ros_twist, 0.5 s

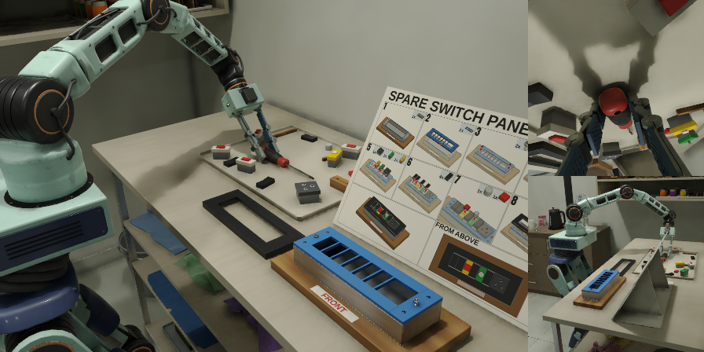R 597 153 32, 3 -64 -77, 100 4 1, 33. Base. Camera -73 -866 545, 49 76 -44, 82 -56 -6

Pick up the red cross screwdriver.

twist: {linear: {x: 0.001, y: -0.003, z: 0.052}, angular: {x: 0.22, y: 0.02, z: 0.00}}
gripper: {position: 0.023}
cmd_vel: {linear: {x: 0.000, y: 0.000}, angular: {z: 0.000}}
